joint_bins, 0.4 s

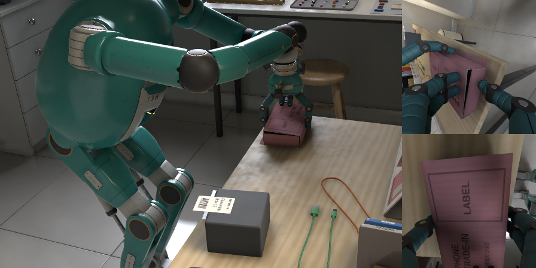R joints 113 40 -75 89 87 -87 -111, 533 -13 31, 3 0 -100, -100 -9 -3, 93, tips 0 -56 146, 12 55 147, -12 55 147. L joints 56 50 -17 111 87 -72 -31, 502 84 37, 11 -76 -64, -17 62 -76, 26, tips 0 22 145, 12 -21 147, -12 -21 147. Torso joints 349. Base. Camera 915 -1310 725, -39 79 -47, 91 41 -8

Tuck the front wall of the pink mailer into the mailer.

127 130 127 135 121 131 134 159 128 128 128 128 128 128 128 128 128 127 128 128 128 128 128 127 51 128 128 128 128 128 128 128 128 128 128 128 128 128
